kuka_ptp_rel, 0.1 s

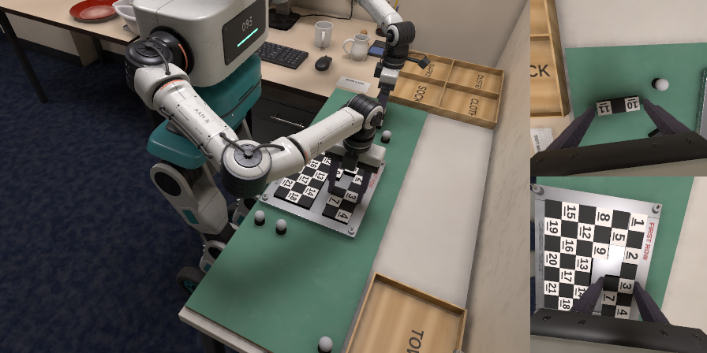R joints 75 23 -83 90 -104 91 -23, 471 -81 44, 0 0 -100, 100 -1 0, 67. L joints 85 58 -97 101 -94 79 48, 458 305 47, 0 -1 -100, 10 -100 1, 112. Torso joints 356. Base. Camera 586 -760 788, -32 62 -72, 89 45 -1

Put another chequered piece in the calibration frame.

R: PTP_REL {A1 -0.03, A2 0.03, A3 -0.02, A4 -0.12, A5 -0.03, A6 -0.07, A7 -0.13}
R: GRIP(60.9)
